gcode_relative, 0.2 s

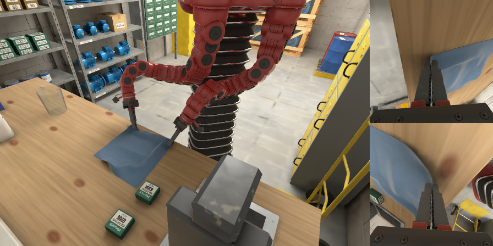R 134 -548 928, 53 6 -85, -75 49 -44, 3. L 299 -380 929, 5 -52 -85, 78 -51 36, 2. Camera 976 -476 1583, -77 19 -62, 22 98 2

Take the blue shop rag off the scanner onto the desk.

T1 G91 G1 X-1.1 Y0.9 Z-1.3 A0.2 B0.2 C0.1 S3.2
T2 G91 G1 X-0.8 Y0.9 Z-1.0 A0.2 B-0.1 C-0.1 S3.0
